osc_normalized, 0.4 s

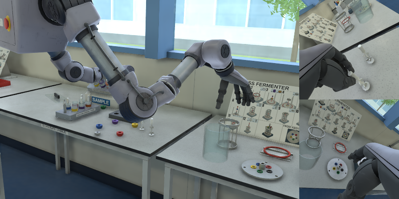R 551 -419 1104, 0 0 -100, 100 -9 0, 96, tips 15 -12 123, 26 105 124, 5 106 125, -16 106 122, -40 102 103. L 604 176 887, 5 -7 -100, -61 79 -8, 4, tips 15 -37 125, 22 -61 126, 5 -53 124, -11 -40 66, -27 -38 59. Base. Camera -370 -1117 1425, 60 76 -27, 79 -61 3

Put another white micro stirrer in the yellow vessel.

[0.000, 0.000, 0.000, 0.000, 0.000, 0.000, -1.00, 0.000, 0.000, 0.000, 0.000, 0.000, 0.000, 0.000, 0.000, 0.000, 0.000, 0.000, 0.000, 0.000, 0.000, 0.000, -0.006, 0.004, 0.152, 0.000, 0.000, 0.000, 1.00, 0.008, -0.049, -0.015, -0.006, 0.035, -0.010, 0.000, 0.025, -0.005, 0.000, 0.000, -0.031, 0.000, 0.000, -0.025, 0.000, 0.000, 0.000]
